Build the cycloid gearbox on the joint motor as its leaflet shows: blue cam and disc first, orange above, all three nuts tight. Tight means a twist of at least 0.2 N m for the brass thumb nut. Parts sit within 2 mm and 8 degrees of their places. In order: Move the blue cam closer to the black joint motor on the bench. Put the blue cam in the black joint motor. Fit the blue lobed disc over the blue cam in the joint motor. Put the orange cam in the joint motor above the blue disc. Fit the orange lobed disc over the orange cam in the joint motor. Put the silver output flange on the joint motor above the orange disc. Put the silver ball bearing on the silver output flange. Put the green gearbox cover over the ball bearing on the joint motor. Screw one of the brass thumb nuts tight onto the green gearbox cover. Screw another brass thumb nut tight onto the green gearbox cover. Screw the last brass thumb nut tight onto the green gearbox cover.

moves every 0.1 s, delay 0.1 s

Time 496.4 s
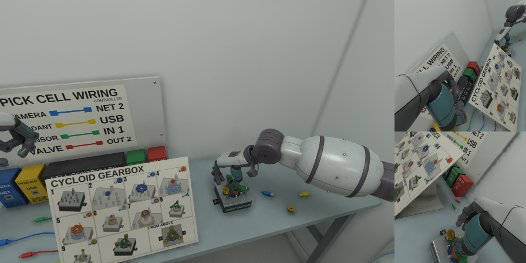C534 R529649378500600500422500563033t519530653i533584655m509584654e648592304 L391584339500600500459500409008t524462633i526421636m509446593e340541210

R481502473m500501500
R496501470t510508500
R516500474t508511500
R525500493t502503500
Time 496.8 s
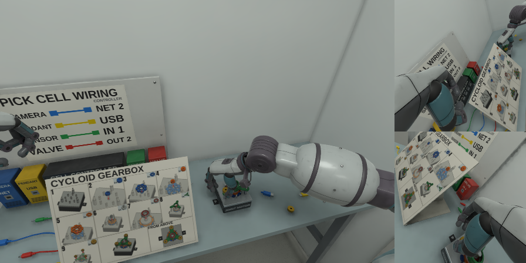C534 R527649368500600500422500563033t522531653i534584655m509584654e652588302 L391584339500600500459500409008t524462633i526421636m509446593e340541210

R523501513t499500500
R522501523t498498500m499495499
R520500524m499491499
R503500526i499497499m499493499
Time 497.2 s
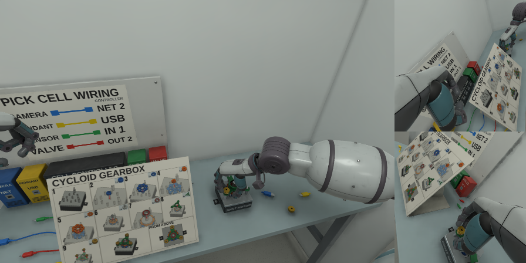C534 R535649372500600500422500563036t522532653i535590656m509586655e656580301 L391584339500600500459500409008t524462633i526421636m509446593e340541210

R484501525i498492498m500499500
R477502507
R480502489i500499500m500502500
R480501478i500501501m500501500
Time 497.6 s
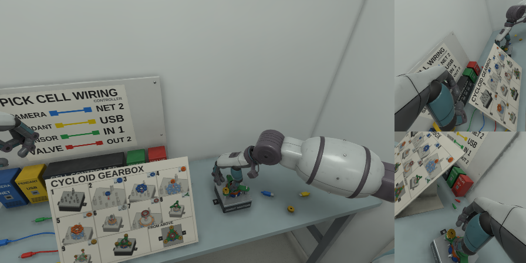C534 R530650377500600500422500563032t520531653i533583654m509583655e649592304 L391584339500600500459500409008t524462633i526421636m509446593e340541210

R479500474t504502500
R496499473t507508499
R517500478t504507499
R526501495t501502500
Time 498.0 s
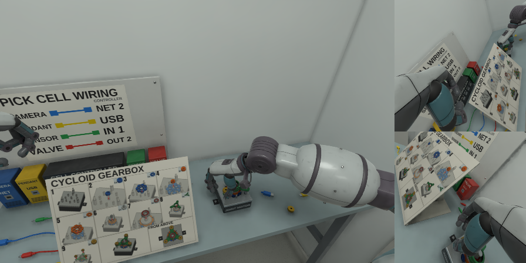C534 R527650368500600500422500563032t522532653i534585655m509584655e652589302 L391584339500600500459500409008t524462633i526421636m509446593e340541210

R523501513t499500500
R521500522t499499500
R519499523m499491498
R502500524i499496499m500493498
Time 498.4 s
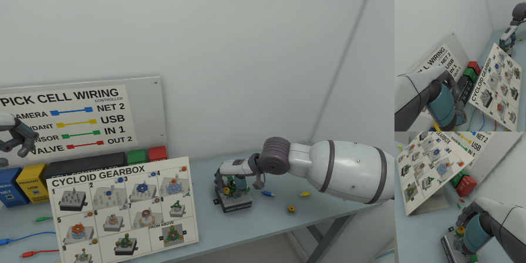C534 R535649372500600500422500563036t521532653i535591656m509586655e655580301 L391584339500600500459500409008t524462633i526421636m509446593e340541210

R483502523i498492498m500498499
R475502508i499495499m500501500
R479501491i500499500
R481500480
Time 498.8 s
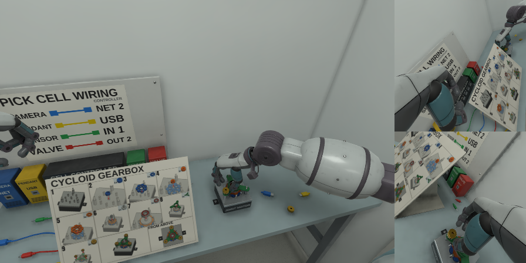C534 R529650377500600500422500563033t519531653i533583654m509584654e649593304 L391584339500600500459500409008t524462633i526421636m509446593e340541210

R479501476t505503500
R483500483t509508500i500501500
Rt506510499
Rt501503500
